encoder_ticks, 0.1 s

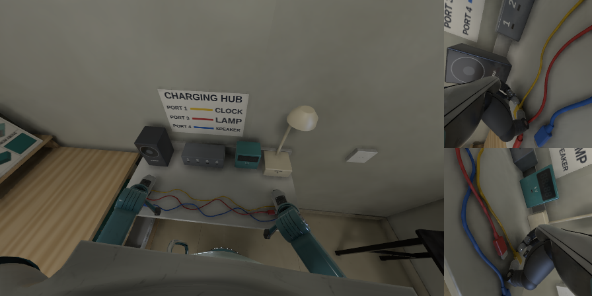R joints -10 20 -30 115 -27 -65 18, 352 -217 -2, 12 -43 -90, 97 26 1, 11, tips 17 28 106, 18 65 107, 6 43 74. L joints -17 12 3 114 -15 -57 2, 348 373 -1, 0 44 -90, -100 -1 0, 5, tips 18 -33 106, 19 -60 108, 6 -45 63. Torso joints 400. Base. Camera 115 9 632, 63 7 -77, 11 -99 0
1933,2270,1710,3353,1745,1306,2251,11,17,28,106,18,65,107,6,43,74,1852,2190,2077,3341,1879,1401,2073,5,18,-33,106,19,-60,108,6,-45,63,400,0,0,2048

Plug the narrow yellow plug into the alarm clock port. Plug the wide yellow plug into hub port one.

1934,2268,1709,3345,1745,1308,2253,5,17,33,106,18,61,108,6,43,75,1852,2190,2076,3338,1879,1401,2073,0,20,-47,99,21,-46,100,6,-45,63,400,0,0,2048
